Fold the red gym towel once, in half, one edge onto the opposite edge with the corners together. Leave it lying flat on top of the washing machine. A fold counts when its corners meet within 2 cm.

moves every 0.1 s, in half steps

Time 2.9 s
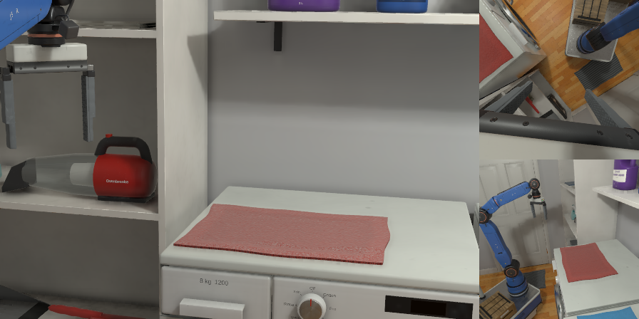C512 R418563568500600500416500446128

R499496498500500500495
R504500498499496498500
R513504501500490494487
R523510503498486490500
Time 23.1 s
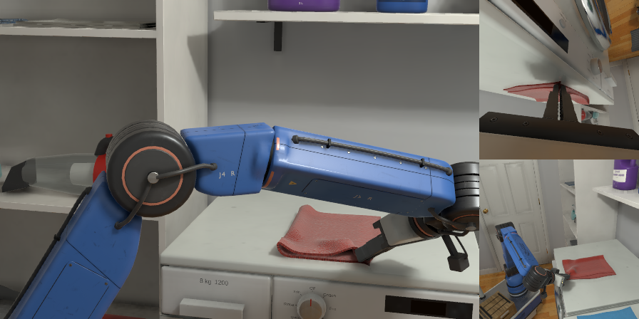C512 R559613569457558569415499448003

hold
hold
R506492498
R514488496
R518490497502500499504
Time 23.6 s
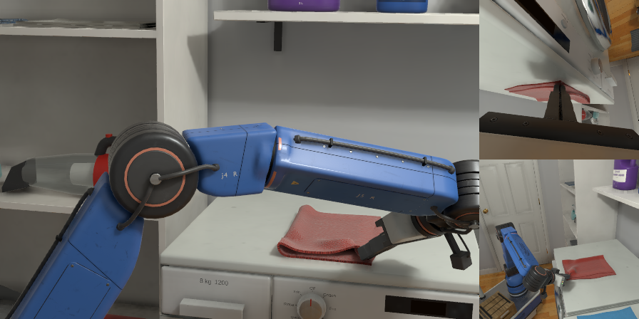C512 R561612569457558569415499448003

R518494497
R512496497
hold
hold
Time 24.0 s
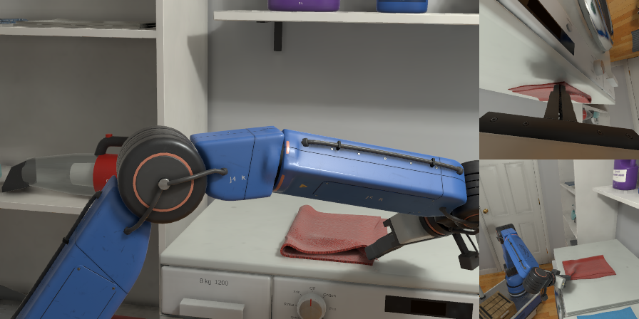C512 R563612569457558570415500448003

hold
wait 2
R492476506
R482454514
R472436522
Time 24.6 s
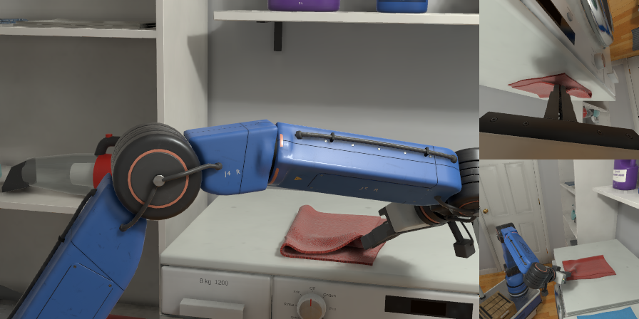C512 R561606571457558570415500448003

R467430531
R461428540500500500500
R457428546
R455434547
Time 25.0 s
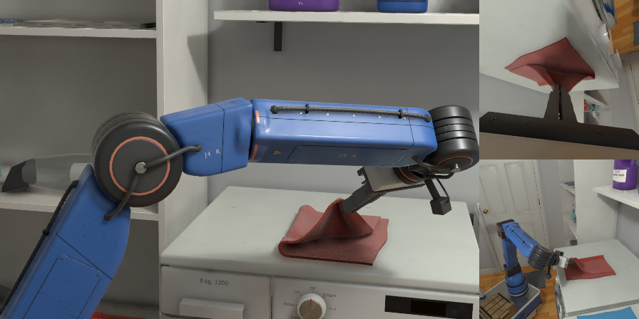C512 R552591580458558569415500448003

R458446546
R465456536
R473468529
R485480515
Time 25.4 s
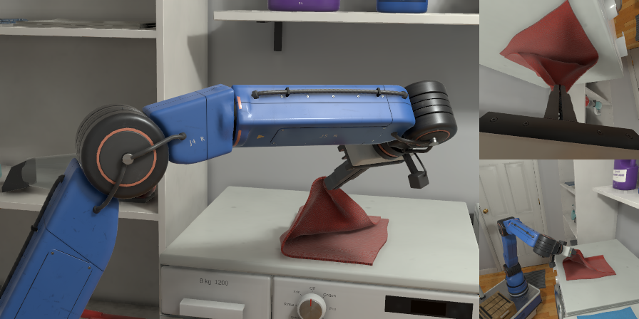C512 R545584588457558569415500448003

hold
hold
hold
hold
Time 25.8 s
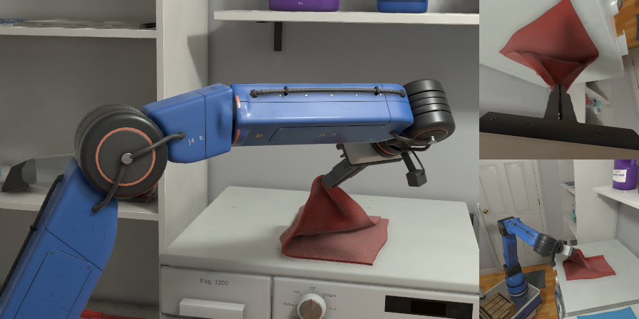C512 R545583588457558569415500448003

hold
hold
hold
R503512486
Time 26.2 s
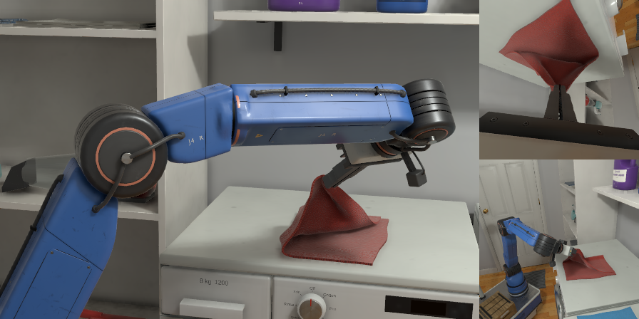C512 R545584588457558569415500448003

R509530475
R516542465
R520550459
R525554455
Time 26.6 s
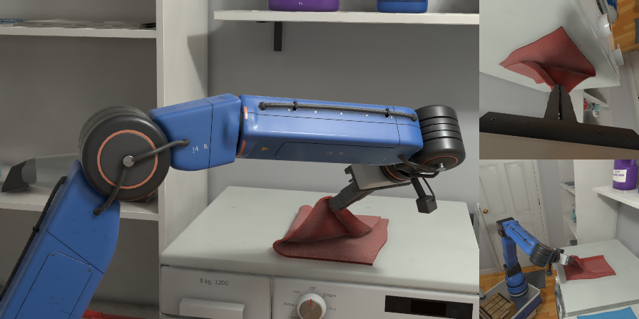C512 R549594581457558570415500448003

R528554453
R526550459
R521542467
R515532474
